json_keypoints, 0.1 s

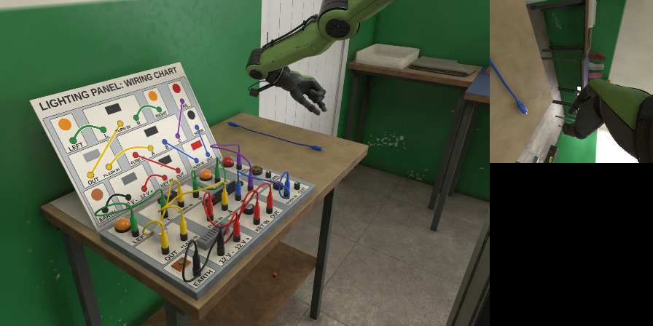R 198 -553 951, -58 56 -59, -69 -73 -2, 11, tips 15 28 124, 15 65 125, 7 43 74, -10 41 66. Camera 521 481 1332, -9 -88 -47, -100 10 1
{"arm": {"points": [267.1, -620.1, 1021.8, 208.3, -541.5, 951.1, 187.1, -563.8, 950.6], "thumb": [14.9, 28.4, 124.3], "index": [15.0, 65.2, 125.4], "middle": [6.6, 43.1, 73.8], "ring": [-10.0, 40.5, 65.7]}}

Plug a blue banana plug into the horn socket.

{"arm": {"points": [268.5, -620.7, 998.0, 209.4, -541.7, 927.9, 188.0, -564.2, 927.5], "thumb": [15.6, 28.4, 123.8], "index": [14.8, 65.0, 125.3], "middle": [6.6, 43.2, 74.0], "ring": [-10.1, 41.3, 64.9]}}
